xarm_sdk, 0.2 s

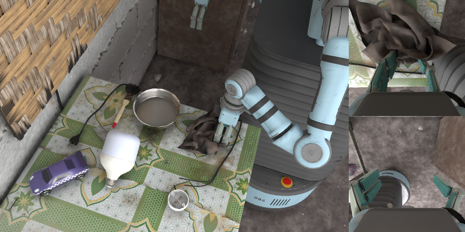R 454 -213 -11, 0 0 -100, 0 -100 0, 120. L 232 308 19, 1 -1 -100, 0 -100 1, 55. Camera 243 949 949, 13 -56 -82, -95 -32 7
right.set_servo_cartesian([454.1, -213.2, -11.4, -179.9, 0.0, 0.0])
right.set_gripper_position(850)
left.set_servo_cartesian([231.7, 307.6, 19.4, 179.6, -0.5, -0.2])
left.set_gripper_position(393)

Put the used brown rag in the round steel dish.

right.set_servo_cartesian([454.3, -211.8, -11.1, -180.0, 0.0, 0.0])
left.set_servo_cartesian([231.6, 331.7, 15.3, 179.3, -0.3, 0.0])
left.set_gripper_position(388)
